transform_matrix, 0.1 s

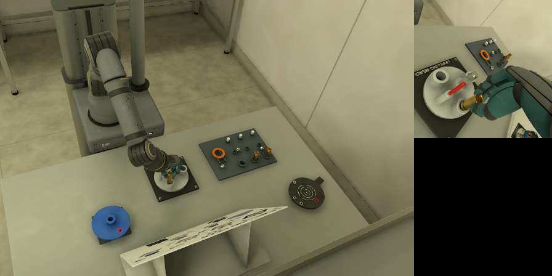R 430 108 90, 1 1 -100, -19 98 0, 11, tips 13 26 104, 20 51 106, 5 49 105. Base. Camera 1074 -185 1085, -56 36 -75, 42 90 12
matrix: -0.982 -0.189 0.005 0.430 -0.189 0.982 0.005 0.108 -0.006 0.004 -1.000 0.090; gripper: 0.011; thumb: 0.013 0.026 0.104; index: 0.020 0.051 0.106; middle: 0.005 0.049 0.105
base: 0.000 0.000 0.000

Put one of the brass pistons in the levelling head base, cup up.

matrix: -0.982 -0.189 -0.022 0.430 -0.189 0.982 0.010 0.108 0.020 0.014 -1.000 0.089; gripper: 0.000; thumb: 0.014 0.033 0.102; index: 0.019 0.046 0.105; middle: 0.005 0.047 0.104
